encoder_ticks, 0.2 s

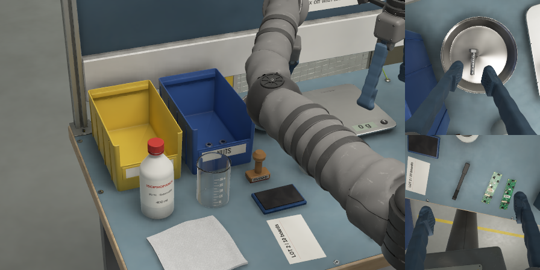R joints 112 34 -75 124 -103 126 -129, 327 -94 271, 0 0 -100, 2 -100 0, 124. L joints 88 -9 -80 48 -135 100 -21, 658 -140 100, 21 -13 -97, -72 -69 -7, 30. Camera -241 926 925, 60 -57 -57, -68 -73 2
3320,2431,1197,3463,873,3479,576,124,3053,1943,1137,2595,509,3189,1811,30

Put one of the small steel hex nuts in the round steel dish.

3321,2431,1196,3462,872,3479,576,124,3117,1981,1136,2592,596,3253,1578,34
